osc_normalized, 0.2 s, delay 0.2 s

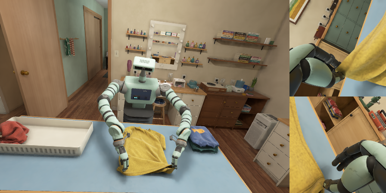R 767 -114 855, 14 0 -99, 89 43 13, 28, tips 13 19 104, 18 60 105, 4 60 105. L 777 178 868, 38 0 -93, -76 57 -31, 0, tips 11 -42 102, 19 -47 105, 3 -43 104. Base. Camera 1271 -110 1514, -91 12 -41, 8 99 11

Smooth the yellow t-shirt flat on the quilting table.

[0.000, 0.000, 0.000, 0.000, 0.000, 0.000, 0.29, 0.000, 0.000, 0.000, 0.000, 0.000, 0.000, 0.000, 0.000, 0.000, 0.000, 0.000, 0.000, 0.000, 0.000, 0.000, 1.00, 0.000, 0.000, 0.000, 0.000, 0.000, 0.000, 0.000, 0.000, 0.000, 0.000, 0.000, 0.000]
